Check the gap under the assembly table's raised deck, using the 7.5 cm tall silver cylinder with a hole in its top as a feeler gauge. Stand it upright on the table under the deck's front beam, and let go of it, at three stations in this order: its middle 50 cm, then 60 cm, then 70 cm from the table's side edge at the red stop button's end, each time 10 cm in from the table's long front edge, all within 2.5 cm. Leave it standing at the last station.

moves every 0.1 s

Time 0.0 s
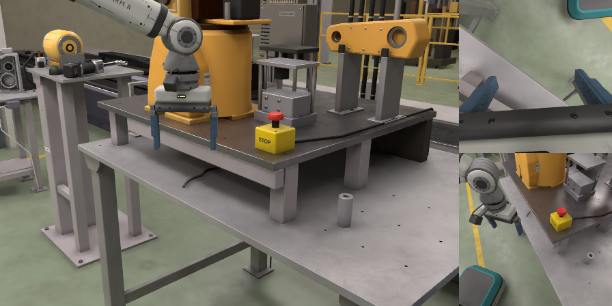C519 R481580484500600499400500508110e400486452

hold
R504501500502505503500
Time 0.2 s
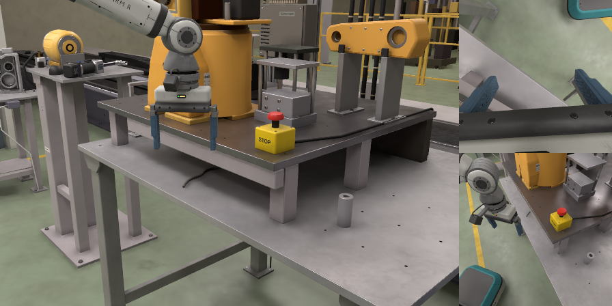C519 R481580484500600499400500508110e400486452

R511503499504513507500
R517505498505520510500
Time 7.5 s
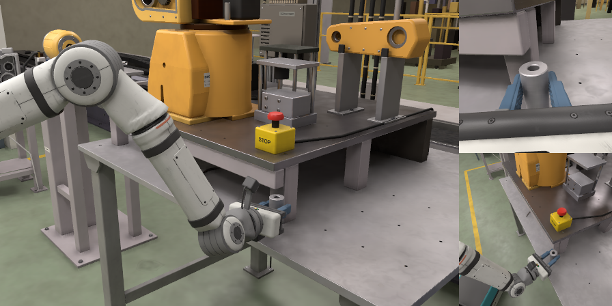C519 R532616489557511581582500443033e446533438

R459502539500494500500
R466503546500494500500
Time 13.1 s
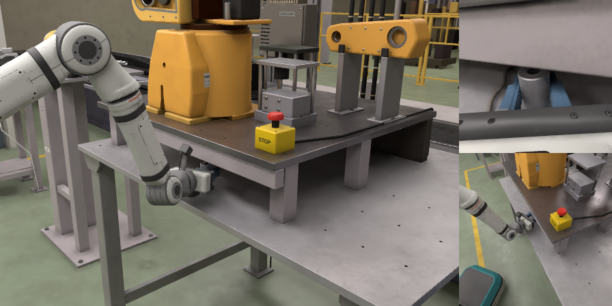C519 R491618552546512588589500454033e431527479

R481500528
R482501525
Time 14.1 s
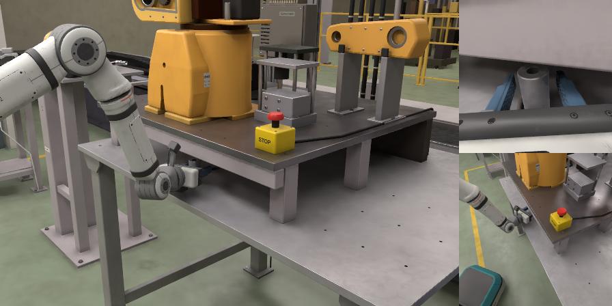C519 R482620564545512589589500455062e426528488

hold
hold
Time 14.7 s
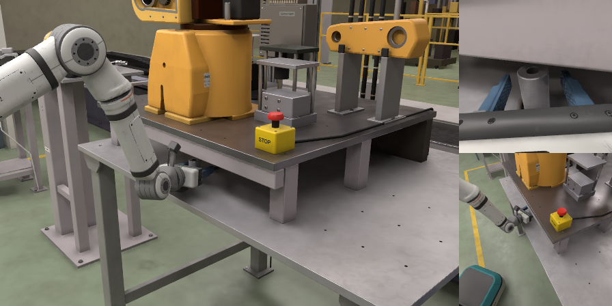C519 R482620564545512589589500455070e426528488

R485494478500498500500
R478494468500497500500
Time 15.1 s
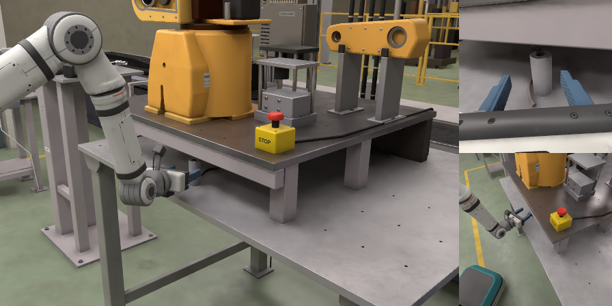C519 R472618550541512590591500459070e426522482

R481498471501498500500
R489499484
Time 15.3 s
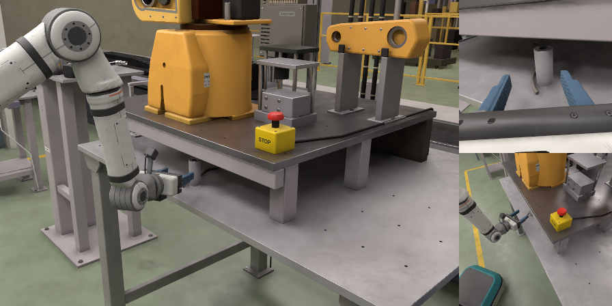C519 R469618544540511591591500460070e427520479

R496500495500499500500
hold
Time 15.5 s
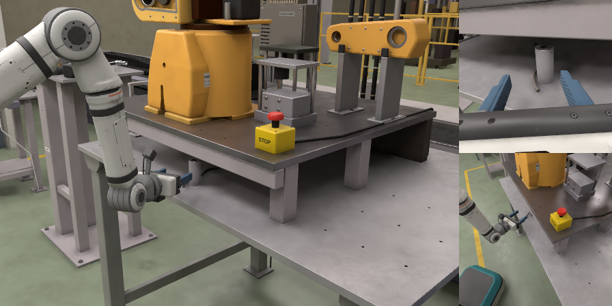C519 R468618544540511591592500460070e427520479

hold
hold
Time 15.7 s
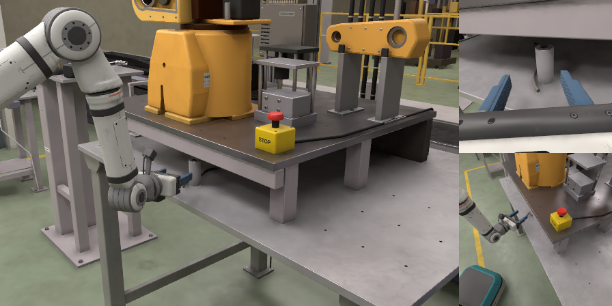C519 R468618544539511591592500460070e427520479

hold
hold
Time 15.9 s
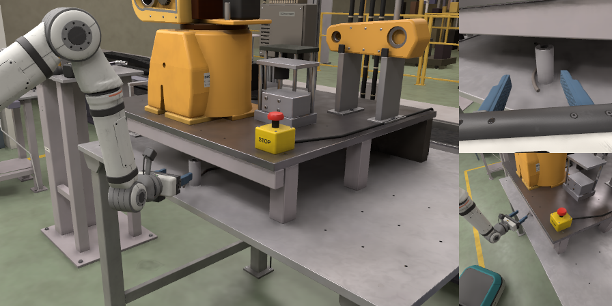C519 R468618544539511591592500460070e427520479

hold
hold
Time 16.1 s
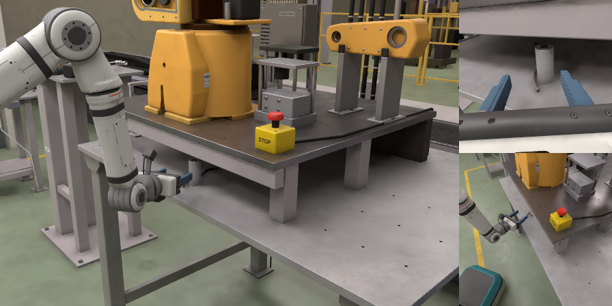C519 R468618544539511591592500460070e427520479

hold
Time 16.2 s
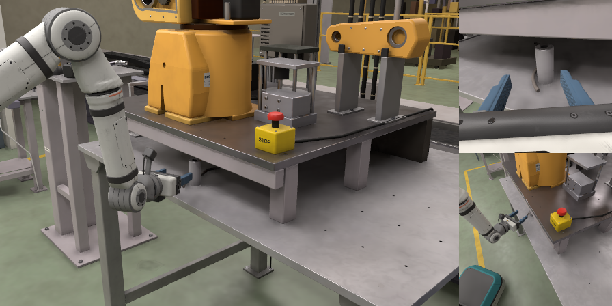C519 R468618544539511591592500460070e427520479

hold
hold
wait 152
done
